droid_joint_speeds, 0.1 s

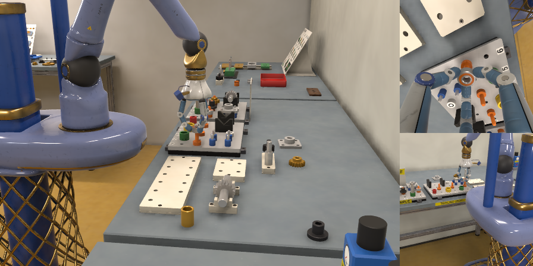R joints 35 23 53 131 -32 39 -84, 388 65 70, 1 -1 -100, -58 82 -2, 26, tips 0 -20 147, 18 11 147, -19 11 146. Torso joints 530. Base. Camera 578 -1182 446, -14 94 -30, 99 14 -1

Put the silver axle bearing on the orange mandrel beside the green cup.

[-0.03, 0.02, -0.03, 0.01, -0.04, -0.03, 0.03, 0.92, 0.000, 0.000, 0.000, 0.004, -0.011, -0.005, 0.014, 0.003, -0.006, 0.000, 0.000, 0.000, 0.00]
